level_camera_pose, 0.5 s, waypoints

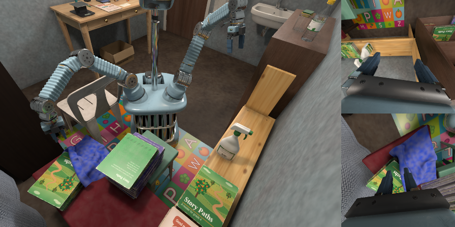R -543 838 551, 4 99 -13, 81 5 58, 32. L 410 466 967, 21 94 -27, 79 0 61, 94. Camera 1476, 5 73 68, 100 -7 0
R364709388504599487581505558032 L603616492521594473579500561094

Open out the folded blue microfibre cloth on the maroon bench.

R358709396505600493584500554032
